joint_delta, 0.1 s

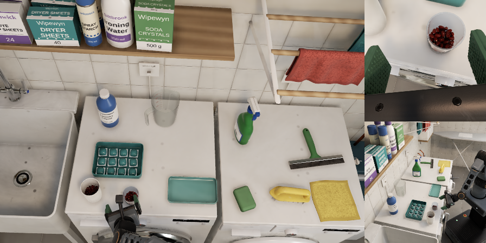R joints -10 15 135 66 -37 134, 502 -30 115, 70 -44 -57, -43 -89 17, 94. Torso joints 487. Camera 111 153 1424, 33 -39 -86, -69 -72 6

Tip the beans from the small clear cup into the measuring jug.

R488515508506421597500
